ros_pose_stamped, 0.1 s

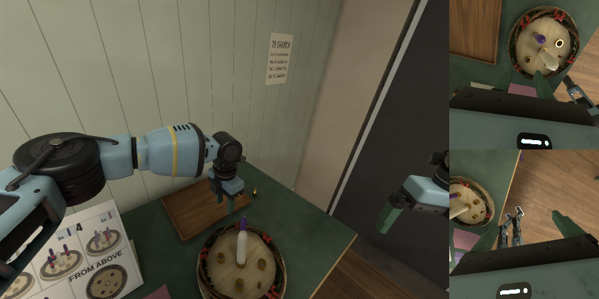R 327 -391 352, 0 0 -100, -30 -96 0, 110. L 499 -1 250, 0 0 -100, -78 -63 0, 44. Base. Head 0 29. Camera 112 0 663, 88 0 -48, 0 -100 0
right_pose: {position: {x: 0.3270, y: -0.3911, z: 0.3516}, orientation: {x: -0.989, y: 0.150, z: 0.000, w: 0.001}}
right_gripper: {position: 0.1100}
left_pose: {position: {x: 0.4988, y: -0.0009, z: 0.2500}, orientation: {x: -0.902, y: 0.432, z: -0.001, w: 0.001}}
left_gripper: {position: 0.0440}
base: {forward: 0.0000, left: 0.0000, turn_left: 0.000}
head: {pan: 0.000, tilt: 0.501}

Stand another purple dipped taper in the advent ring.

right_pose: {position: {x: 0.3270, y: -0.3913, z: 0.3514}, orientation: {x: -0.989, y: 0.150, z: 0.000, w: 0.001}}
left_pose: {position: {x: 0.4899, y: 0.0487, z: 0.2631}, orientation: {x: -0.915, y: 0.404, z: -0.002, w: 0.001}}
base: {forward: -0.0002, left: 0.0001, turn_left: 0.000}
head: {pan: 0.000, tilt: 0.499}
